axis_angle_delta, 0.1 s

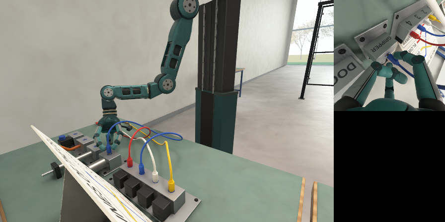R 495 118 67, 23 83 -50, 11 49 86, 30, tips 0 30 106, 18 10 152, -17 10 153. Base. Camera 540 733 387, -41 -86 -30, -89 44 -4

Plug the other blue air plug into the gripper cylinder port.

position: 0.0 0.5 1.3; rotation: 0.33 0.71 -0.62 1.7; gripper: 3.0; thumb: 0.0 0.0 0.0; index: 0.0 0.0 0.0; middle: 0.0 0.0 0.0
base: 0.0 0.0 0.0
